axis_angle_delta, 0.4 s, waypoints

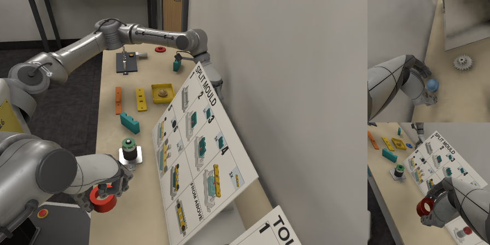R 430 -100 154, 0 -1 -100, 71 71 0, 45, tips 13 18 134, 26 79 135, 7 79 135, -12 47 60. L 649 451 21, 0 0 -100, -70 71 0, 59, tips 12 -13 134, 25 -89 135, 7 -89 135, -11 -44 71. Camera 602 -385 625, -4 75 -66, 100 8 4

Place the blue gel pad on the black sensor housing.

right position: 0.0 0.0 0.0; gripper: 2.9; thumb: -0.2 2.3 -0.4; index: -0.1 -1.2 -0.3; middle: 0.0 -1.0 -0.2; ring: 0.0 -0.1 0.0
left position: 0.1 0.0 -0.4; gripper: 5.9; thumb: 0.0 0.0 0.0; index: 0.0 0.0 0.0; middle: 0.0 0.0 0.0; ring: 0.0 0.0 -0.1
